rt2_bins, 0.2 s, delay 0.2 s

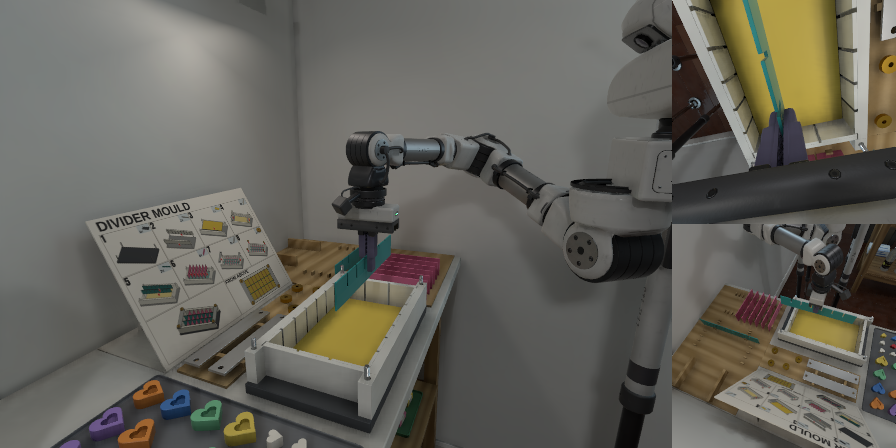R 639 63 144, 0 1 -100, 100 0 0, 2. Base. Camera 401 711 397, 42 -88 -24, -91 -42 -3

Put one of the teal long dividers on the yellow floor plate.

0 125 141 123 128 128 128 255 128 128 128
